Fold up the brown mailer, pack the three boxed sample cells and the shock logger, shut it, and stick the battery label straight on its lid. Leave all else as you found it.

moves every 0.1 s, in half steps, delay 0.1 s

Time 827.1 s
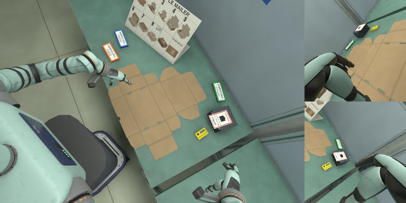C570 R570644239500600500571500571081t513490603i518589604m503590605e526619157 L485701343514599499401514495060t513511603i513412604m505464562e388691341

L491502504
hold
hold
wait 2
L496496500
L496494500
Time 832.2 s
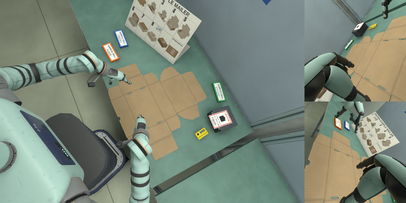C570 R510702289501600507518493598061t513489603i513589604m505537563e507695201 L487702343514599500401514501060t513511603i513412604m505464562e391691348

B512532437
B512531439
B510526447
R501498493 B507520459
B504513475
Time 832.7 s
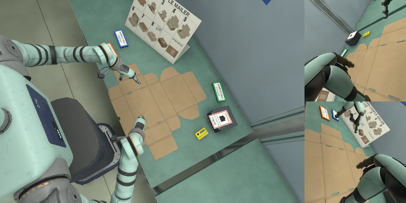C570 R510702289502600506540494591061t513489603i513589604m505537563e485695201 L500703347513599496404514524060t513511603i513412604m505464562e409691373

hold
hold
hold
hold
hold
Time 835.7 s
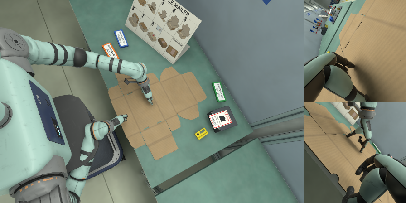C570 R487736302515598510583482553018t514518590i514560591m505536563e442703214 L525739340519598509450501587058t513509604i513414605m505464562e436687366

hold
Lt501496501
Lt501495502i501505502
Lt501489503i501511503m500500498
R505498502 Lt501483503i501518503m500500497
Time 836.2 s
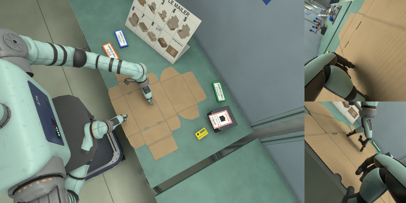C570 R487736302515598509583482552018t514518590i514560591m505536563e441703215 L524739340519598510450501586058t512509604i512414605m505464562e436687366

R509500505e511502499 Lt501484503i501516503
Lt501486503i501514503m500500497
Lt501488503i501510502
Lt501491502i501506501m500500497
Lt501492502i501504501
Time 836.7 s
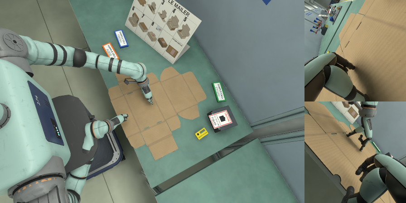C570 R487737303515598509583482552018t514518590i514560591m505536563e443704215 L524739340519598510450501586054t512508604i512418606m505464558e436687366

R504500503 Lt501491502i501505501m500500497
R510514502 L501520506t501491502i501504501
R515530504 L503526505m500499498
R516528506 Lt501492502i501502501
R516518506 Lt501493502i501500500m500499500
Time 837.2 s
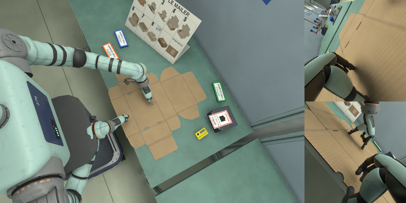C570 R489741303515598509583482552018t514518590i514560591m505536563e445704215 L524739339520598510450502586055t511509604i511419606m505463554e436687366

R517508508 Lt501495502i501499500m500500501
R519504508 Lt501496501m500500503
R516500506 Lt501495501
Rt500502500 Lt502492502i502505501
Lt502489503i502508502m500500499
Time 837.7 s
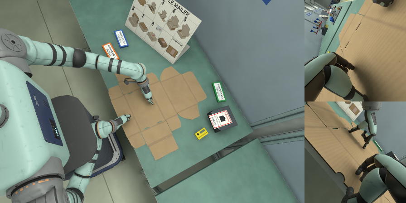C570 R491742304515598509583482552019t514516591i514560591m505536563e446704216 L524739340520598510450502586056t510509603i510418606m505463557e436687366

Lt502490503i502506502m500500498
Lt502493502i502503501
R508494503501500497500t500503499 Lt502490503i502506502
R506488504505500496500t499504499 Lt502487503i502508502m500500499
R506482504506502493500 Lm500499498
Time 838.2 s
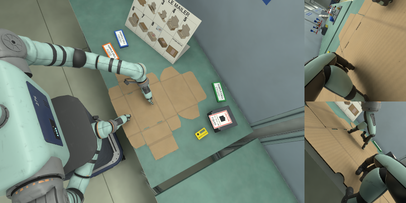C570 R491741304517598511583480552019t514516591i514560591m505536563e446704215 L525739340520598509450502586056t511509604i510418606m505463555e436687366

R509478505505502491500 Li502509502
R512472506506500490500t500505499e506500490
R514468507507500488500
R517464508508500485500t500505498
R520462510510500484500
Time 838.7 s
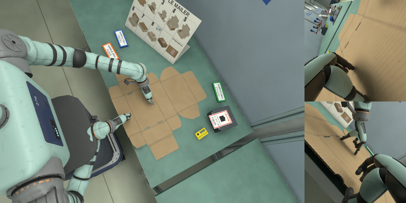C570 R493734305528595517580468550020t513516592i514560591m505536563e447704213 L525739340520598510450502586057t511509604i510418606m505462553e436687366

R529466515510498484500t501506497
R540470519509494487500
R553476524501490497500t501506498
R567486524493486508500t501506499e572500517 Lt503489503i503507502
R569492520486484518500t501505500e581498521 Lt503490503i503506502
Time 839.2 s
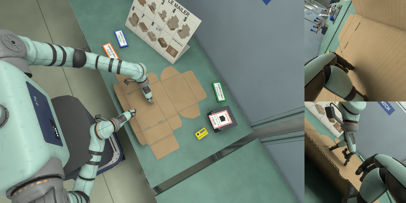C570 R503727309531592522575462554017t514519589i514560591m505536563e457704215 L525739340520597510449501586056t509508604i509418605m505462553e437687366

R567496515482486526500t500504500e574494531
R562504510478486528500t499503500
R561510507478486528500t499503500 Lt503489503i503507502
R559518503479488525500t498502500
R555522503480488523500t498502501
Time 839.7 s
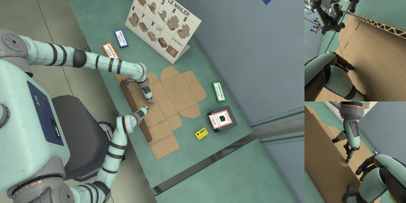C570 R516728311509599508573488567016t515520590i514560591m505536563e472702222 L525739340520597510449501586055t510508604i509418605m505462553e436687366

R538516500486492513500
R517504499495494504500t497501500
R497484488502486499500 Lt503488503i504508502
R484462476506478495500t498500500
R482456471508474494500
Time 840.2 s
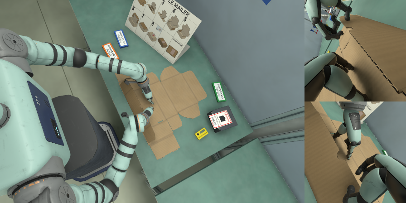C570 R520727308503600503564496577016t513520590i514560591m505536563e480700221 L525739340520597510449502586056t510508604i509418605m505462553e436687366

R489458472506472495500t499500500
R500464476505472497500t499499500
R506468480505472497500t500499500 Lt503489503i504507502
R506478488504480498500t501499500 Lt503490503
hold
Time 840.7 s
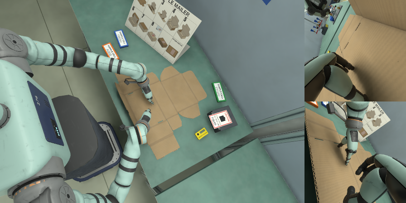C570 R518718302505599509544489589017t513519591i514560591m505536563e486696209 L525739340520597510450502586056t510508604i509418606m505462553e436687366

Rt501499500 Lt503489503
Lt503488503i504508502
hold
hold
R505502502
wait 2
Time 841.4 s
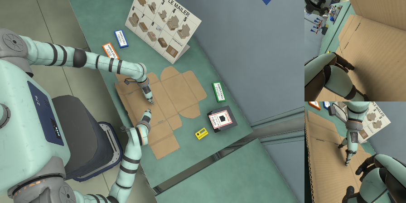C570 R518718302505599510543489589018t514518591i514560591m505536563e487695209 L525739340520597510450502586056t510508604i509418606m505462553e436687366

hold
R547506491501488502500 Lt503489503i504507502
R590510480503476501500
R606510472503472501500
R606510472504472498500
R604512473504472498500
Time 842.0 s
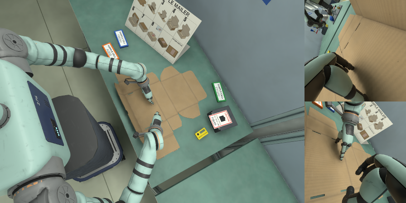C570 R533720298503599511530488595018t514518591i514560591m505536563e498687205 L525739340520597510449502586055t510508604i509418606m505462553e436687366

R600516477504472498500 Lt502488503i503508502
R591536492504474500500
R580558506504476500500
R569568514504476498500
R554570516504478498500
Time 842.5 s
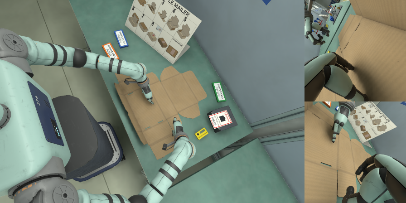C570 R559728294500599516505484599018t514518591i514560591m505536563e510679214 L525739340520597510450502586056t510508604i509418606m505462553e436687366

R528558518
R505542515499496498500
R498526510
R499516507497500499500
R497508512
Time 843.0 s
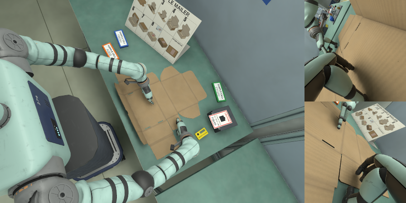C570 R565742298499598518495481598018t514518591i514560591m505536563e512677233 L525739340520598510450502586056t510508604i509418606m505462553e436687366

R496504515
R497504512
hold
hold
R499496507503500501500
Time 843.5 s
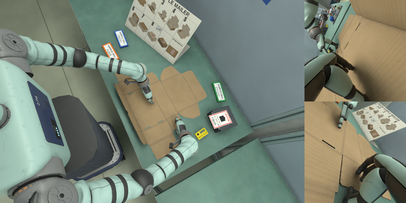C570 R564742299499598518495482598018t513518590i514560591m505536563e512677234 L525739340520597510450502586056t510508604i509418606m505462553e436687366

R499490507507500501500t501501500
R499484507512500501500
R498478510513500500500t502502499
R497472512516500501500
R495468513519500502500
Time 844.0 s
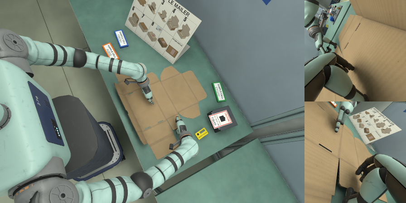C570 R564738300499597526495474596020t513516592i514560591m505536563e511679230 L525739340520597510450502586056t510508604i509419606m505462553e436687366

R492466519521500501500t503504498
R489466527522498500500
R483474539519494498500t503504499
R477482549512490492500
R469494561497488488500t502503500
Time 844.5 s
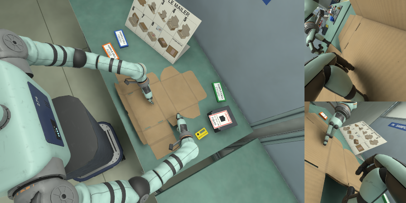C570 R562728305500591542491458590017t514519588i514560591m505536563e509681228 L525739340520597510450502586056t510509604i509419606m505462553e436687366

R466506569483486484500t502501502
R467520566476486482500
R475520560474488482500t501495504
R477520551474488482500t500497503
R478528543474490482500t500497502
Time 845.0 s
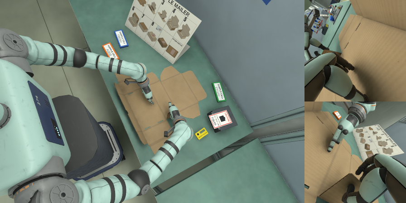C570 R553730320511596525474478594016t515519590i514560591m505536563e510679236 L525739340520598510449502586056t510508604i509418606m505462553e436687366

R479538541478492482500t499498502
R482542537482494486500
R491530524489496492500
R501508506t499500500
R510472484497494499500t499501499
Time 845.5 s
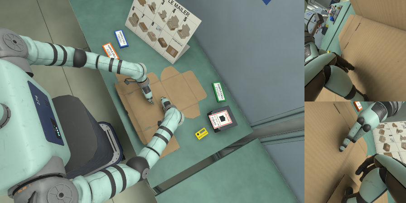C570 R549739327522597511467496594019t514517592i514560591m505536563e508678245 L525739340520598510449502586056t510508604i509418606m505462553e436687366

R518444463497488499500
R522432448500488496500t500501499
R521430441501488493500
R514428436501488493500
R508432437499490494500
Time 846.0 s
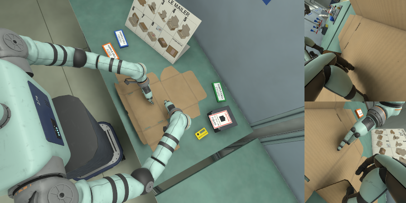C570 R553725317525596513459499591018t514518591i514560591m505536563e513676232 L525739340520598510450502586056t510508604i509418606m505462553e436687366

R504458461
R503486488
hold
hold
hold
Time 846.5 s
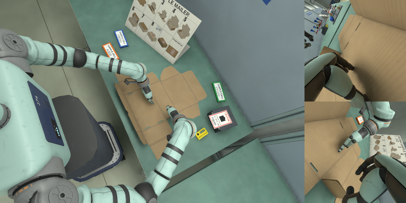C570 R554715308528595514455500589018t514518591i514560591m505536563e515674222 L525739340520598510449502586056t510508604i509418606m505462553e436687366

Ri500501502
Rt501496506i499507508m499501509
Rt501485512i501518513m499508526
Rt499476512i503523511m498532539
Rt499477506i504518504m499550531
Rt499486501i502507500m499544515
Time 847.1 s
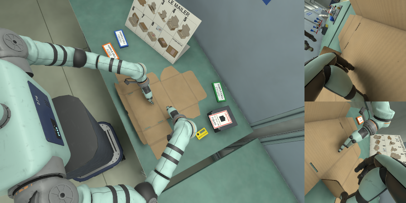C570 R554715308527595514455500589057t514499604i515584605m504554598e515674222 L525739340520598510450502586056t510508604i509418606m505462553e436687366

Rt499494499i502503499m500522502
Rm500509500
Rm500504500
R519506513505506497500t500505501i500496500m500496500
R548516531513516490500t500504501i500496500m500496499
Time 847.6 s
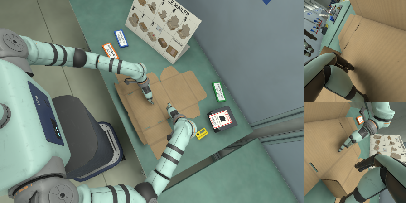C570 R554715308527595514455500589081t513490603i518587605m503589606e515674222 L525739340520598510450502586056t510508604i509418606m505462553e436687366

R556526535515520489500t500505501i500497500m500496500
R539536526509514491500t500506500i500501499m500495500
R522544514505508496500i500503498m500495500
R510548506t500504500i500505498m500495500
R504542503t500505500i500508498m500495500
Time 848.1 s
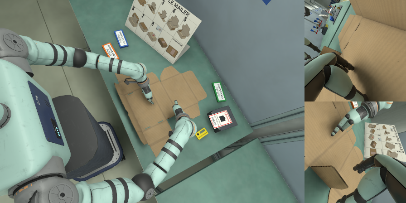C570 R563723314535592519466494594069t513499605i517579607m503581605e513677230 L525739340520598510450502586056t510508604i509418606m505462553e436687366

R503528501t500505500m500495500
R504514503t500505500m500495500
Rt500505500m500495500
Rt500505500m500495500
Rt500504500m500495500
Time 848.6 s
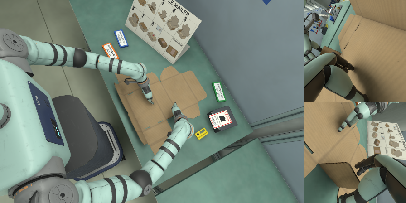C570 R564730314536591519466494594061t513506605i517587605m504573605e511678233 L525739340520598510450502586056t510508604i509418606m505462553e436687366

Rt500504500m500495500
Rt500504500m500495500
Rt500504500m500495500
Rt500504500m500495500
R503502501m500495500
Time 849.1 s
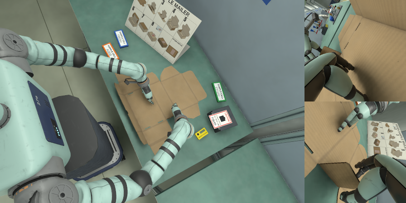C570 R564730314536591519466494594052t513512605i517587605m504565605e511678233 L525739340520598510450502586056t510508604i509418606m505462553e436687366

Rt500503500m500495500
Rt500503500m500495500
Rm500495500
Rt500503500m500495500
Rt500503500m500495500
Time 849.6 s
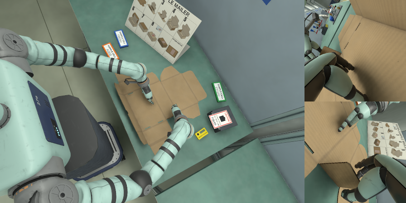C570 R564730314536591519466494594044t513516605i517587605m504557605e511679232 L525739340520598510450502586056t510508604i509418606m505462553e436687366

Rt500503500m500495500
Rt500503500m500495500
Rt500503500m500495500
Rt500503500m500495500
Rt500503500m500495500
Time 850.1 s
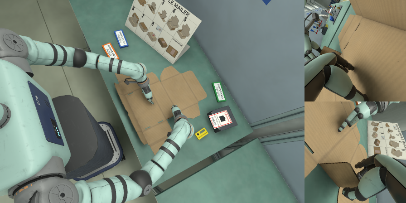C570 R564730314536591519466494594036t513520605i517587605m504550606e511679232 L525739340520598510450502586056t510508604i509418606m505462553e436687366

Rt500503500m500494500
Rt500504500m500494500
hold
Rt499503500
Rt499503500
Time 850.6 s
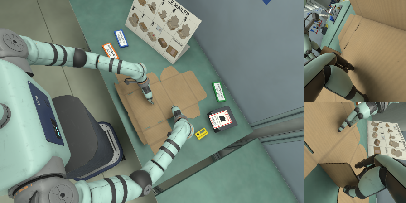C570 R564730314536591519466494594028t513524605i517587605m504542606e511679232 L525739340520598510450502586056t510508604i509418606m505462553e436687366

Rt500504500
Rt500504500
Rt500501499m500499499
Rt501507497i500495501m500496498
Rt501514495i500490503m500494497
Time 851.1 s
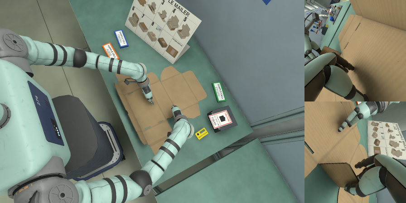C570 R564730314536591519466494594024t513527605i517586605m504542606e511679232 L525739340520598510450502586056t510508604i509418606m505462553e436687366

Rt502517493i500488502m500493496
Rt501515495m501492496
Ri500495501m502491495
Rm502490495
hold
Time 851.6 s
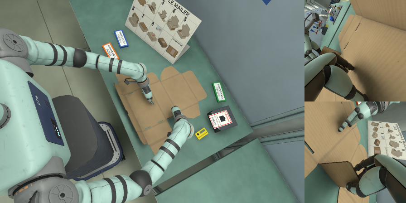C570 R564730314536591519466494594014t513531603i517574608m506543606e511678233 L525739340520598510450502586056t510508604i509418606m505462553e436687366

hold
R497494499
R488484494496496502500
R481478492495492503500
R474478488493492503500
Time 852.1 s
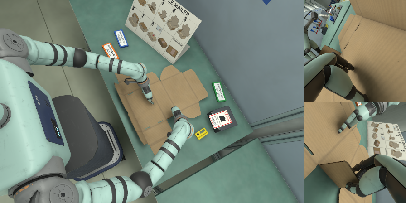C570 R562728314535592518465495593015t513531604i519574608m507542606e511678231 L525739340520598510450502586056t510508604i509418606m505462553e436687366

R469480486494492505500t502514495m497490494
R465482483494490505500
R460488481494490505500
R459494479494492507500t505514494
R459502479495494509500
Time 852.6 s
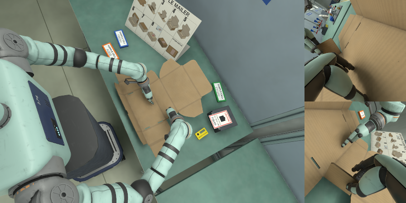C570 R552723309531594516456499590014t511530604i519574608m507541605e512678222 L525739340520598510450502586056t510508604i510418606m505462553e436687366

R460510481495498509500
R463516482495500509500
R467522482494500507500
R476520487
hold
